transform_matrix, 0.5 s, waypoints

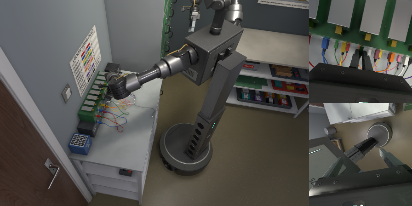R 317 -139 480, -34 43 -83, 59 -59 -55, 110. L 437 578 142, 34 26 -90, 61 -79 0, 11. Base. Camera -507 1050 1348, 44 -46 -77, -68 -73 5
right matrix: 0.732 0.589 -0.343 0.317 0.679 -0.591 0.435 -0.139 0.053 -0.551 -0.833 0.480; gripper: 0.110
left matrix: 0.718 0.608 0.339 0.437 0.550 -0.794 0.259 0.578 0.427 0.000 -0.904 0.142; gripper: 0.011
base: 0.000 0.000 0.000

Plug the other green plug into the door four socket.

right matrix: 0.732 0.589 -0.343 0.317 0.679 -0.591 0.435 -0.140 0.054 -0.552 -0.832 0.480
left matrix: 0.723 0.601 0.341 0.436 0.544 -0.799 0.256 0.574 0.426 0.000 -0.905 0.143; gripper: 0.025
